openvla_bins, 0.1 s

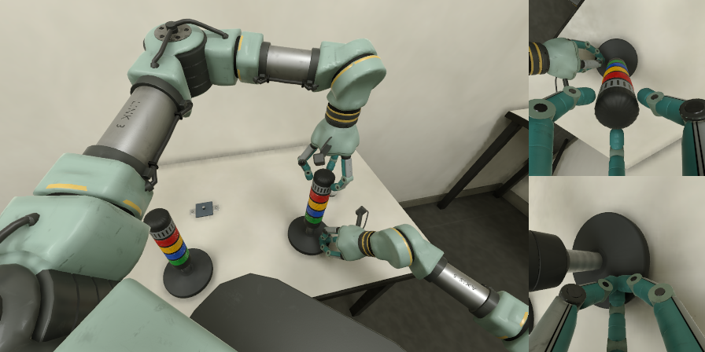R 181 196 676, -45 21 87, 53 84 8, 0, tips 0 -5 147, 6 3 146, -4 3 146. L 143 -2 530, 0 70 71, -100 -3 2, 55, tips 0 34 147, 31 -18 146, -31 -18 147. Base. Head 28 45. Camera 1392, 0 -70 -71

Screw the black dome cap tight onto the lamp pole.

128 128 128 128 128 128 90 128 128 128 128 128 128 128 128 128 128 128 128 128 128 128 83 128 127 128 127 128 128 129 128 128 128 128 128 128 128
